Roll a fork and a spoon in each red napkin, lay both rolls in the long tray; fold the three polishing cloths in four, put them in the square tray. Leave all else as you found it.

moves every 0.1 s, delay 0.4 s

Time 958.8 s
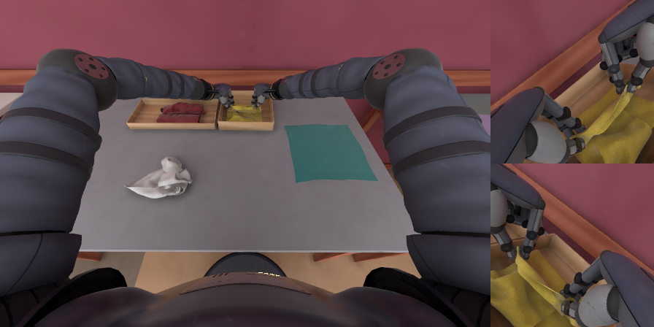C554 R509612413473594520464471589000t514538625i524550626m506552625r490543556l478542551e562537319 L481613413528594520463529412001t516463625i525448626m506447625r490457556l478458551e429537319 E500554

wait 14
R501494497501500500500 L500494498501500500500
R501488494502501500500 L500488496502500500500
R501482492503501500500 L501483493503501500500
R501479490504501500500 L501480491504502500500
R502478490504501500500 L501479492504502500500
R502479490504501500500 L501479492504501500500
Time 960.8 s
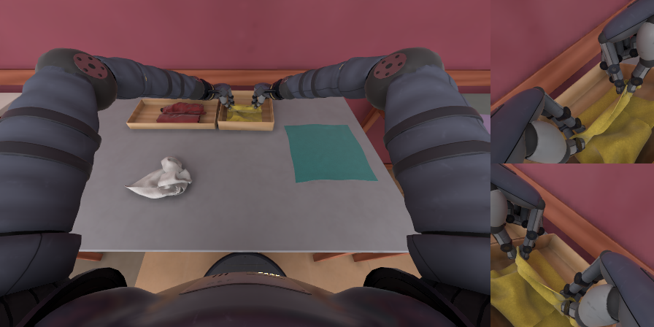C554 R509612412473594521464470589000t514538625i524550626m506552625r490543556l478542551e563536319 L481612413528594520463530412001t516463625i525448626m506447625r490457556l478458551e428536319 E500554

R503479489504502500500 L502479492504501500500
R503480488504502500500 L502480491503502500500
R503481487504503500500 L503480490504503499500
R504482486504503499500 L503481489504504499500
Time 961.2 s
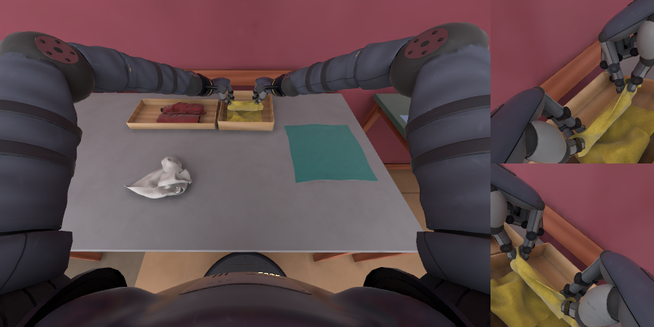C554 R510603409473593527466465587000t514538625i524550626m506552625r490543556l478542551e567528316 L481604410528593525462535414001t516463625i525448626m506447625r490457556l478458551e423531317 E500554

R504482485503503499500e512485490 L503482489504504499500
R504482484503504500500e515488490 L504482489504504500500
R504482484504504500500e515490490 L504482488504505500500
R504483484504504499500e515492490 L505482488504505499500
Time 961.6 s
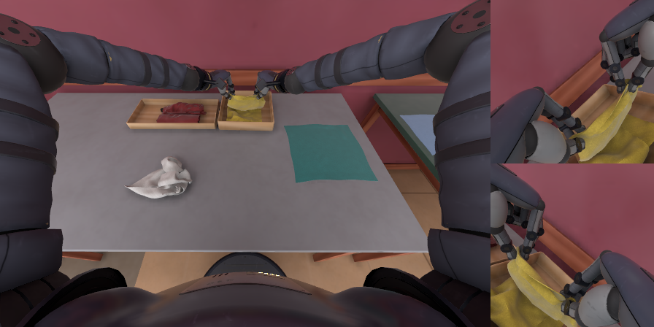C554 R511594404474591534469459586000t514538625i524550626m506552625r490543556l478542551e572520312 L482595406529591530460540418001t516463625i525448626m506447625r490457556l478458551e417525314 E500554

R504483485503504499500e515493490 L504482489504504499500
R504482485503504500500e516495491 L503482489504504499500
R504483485504503500500e516497491 L504482488503504499500
R504483485504503499500e515499492 L504482489503504500500
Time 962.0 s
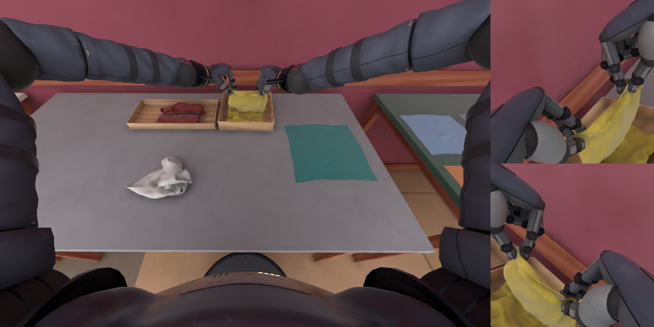C554 R513586397477589540474454585000t514538625i524550626m506552625r490543556l478542551e578514307 L484587401532589534455545423001t516463625i525448626m506447625r490457556l478458551e412523310 E500554

R503487488503503499500e512500494 L503486491503504500500
R502492493502502500500e508501496 L502492494
R501497497e504501498 L500497498501501499500
Re501500499
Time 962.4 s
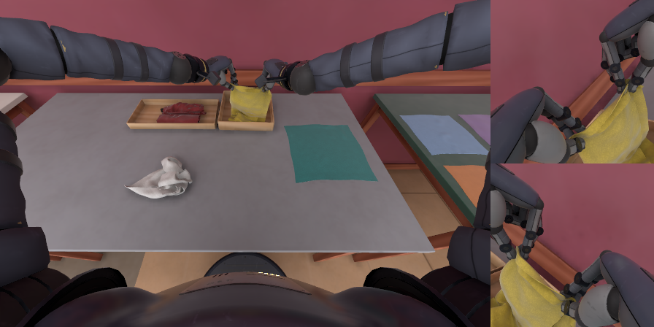C554 R514578391480586547479450584000t514538625i524550626m506552625r490543556l478542551e585512303 L486579396535586537451550429001t516463625i525448626m506447625r490457556l478458551e407520307 E500554

hold
hold
hold
B496500500
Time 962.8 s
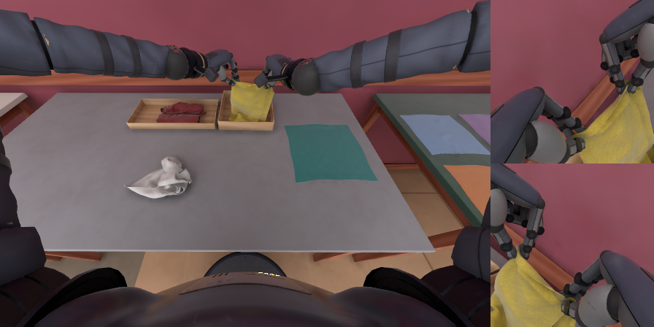C554 R515574387482585550481447583000t514538625i524550626m506552625r490543556l478542551e589512302 L487574393537585538449553432001t516463625i525448626m506447625r490457556l478458551e405519306 E500554

B483500500
B470500500
B465500499
B470500498
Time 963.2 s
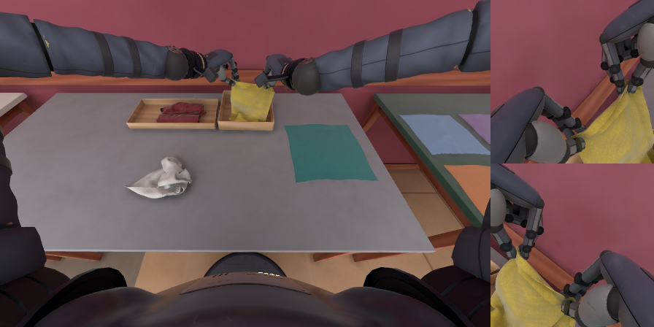C554 R515574387482585550481447583000t514538625i524550626m506552625r490543556l478542551e589512301 L487574393537585538449553433001t516463625i525448626m506447625r490457556l478458551e404519306 E500554

B483500498
hold
hold
hold
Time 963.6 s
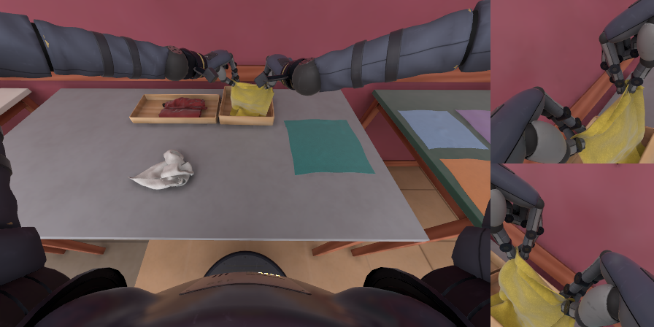C554 R515574387482585550481447583000t514538625i524550626m506552625r490543556l478542551e589512300 L488575393537585538449553432001t516463625i525448626m506447625r490457556l478458551e404519305 E500554

hold
hold
hold
hold
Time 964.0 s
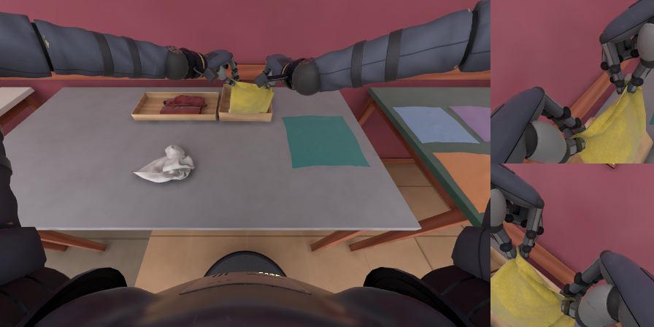C554 R515575387482585550481447583000t514538625i524550626m506552625r490543556l478542551e589512300 L487575393537585538449553432001t516463625i525448626m506447625r490457556l478458551e404519304 E500554

hold
hold
hold
R498502494500501500500e503506502 L498503495500501500500
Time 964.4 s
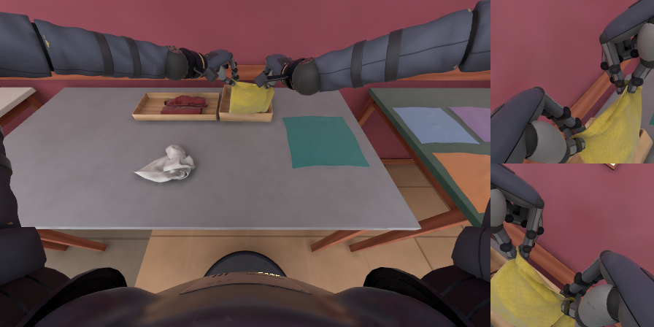C554 R515574387482585550481447583000t514538625i524550626m506552625r490543556l478542551e589512302 L488574393537585539449553433001t516463625i525448626m506447625r490457556l478458551e404519306 E500554

R496507490499502500500e505511504 L496507492499503500500
R494510486499503500500e505514505 L494510488499504501500
R493511482499504500500e503514506 L493512485499505501500
R493511480499505500500e499511506 L493513483498505500500
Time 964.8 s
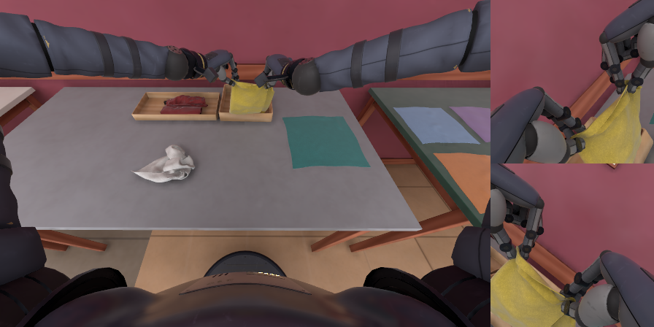C554 R515574387482585550481447583000t514538625i524550626m506552625r490543556l478542551e589512302 L488574393537585538449553433001t516463625i525448626m506447625r490457556l478458551e404519306 E500554

R493511481498505501500e494504505 L493512483498505500500
R492512481498504501500 L493512484498505501500
R492512481498504500500 L493513484498505501500
R492512481498505500500 L493513484498505500500
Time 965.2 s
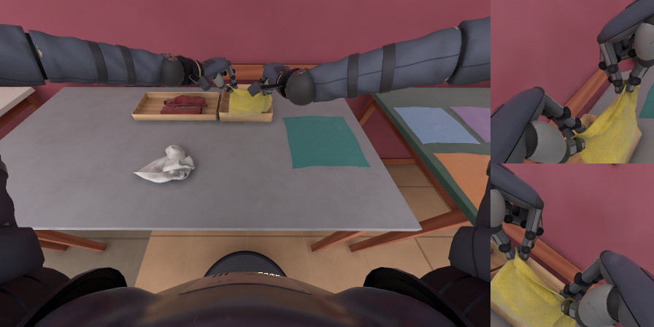C554 R513578381484585550485448584000t514538625i524550626m506552625r490543556l478542551e591518303 L485579388538586535444552435001t516463625i525448626m506447625r490457556l478458551e400522304 E500554

R492511481498505500500 L493512484499505500500
R492511481499504500500e487501506 L493512484499505501500
R493512481499504500500 L492513484498504501500
R493512482498503500500 L492514484
